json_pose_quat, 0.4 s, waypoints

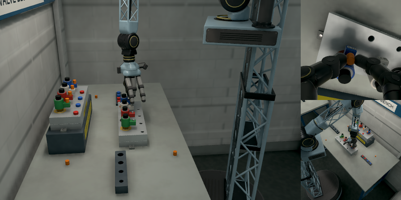R 529 124 129, -4 6 -100, -61 79 7, 10, tips 0 -18 175, 30 100 174, 0 15 177, -30 100 174. Base. Camera 123 1445 684, 20 -90 -39, -97 -23 1
{"arm": {"position": [0.529, 0.124, 0.129], "rotation": [0.010, 0.323, -0.946, -0.034], "gripper": 0.010, "thumb": [0.000, -0.018, 0.175], "index": [0.030, 0.100, 0.174], "middle": [0.000, 0.015, 0.177], "ring": [-0.030, 0.100, 0.174]}, "base": [0.000, 0.000, 0.000]}

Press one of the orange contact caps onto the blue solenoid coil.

{"arm": {"position": [0.529, 0.125, 0.119], "gripper": 0.000, "thumb": [0.000, -0.008, 0.170], "index": [0.030, 0.096, 0.176], "middle": [0.000, -0.002, 0.170], "ring": [-0.030, 0.095, 0.176]}}
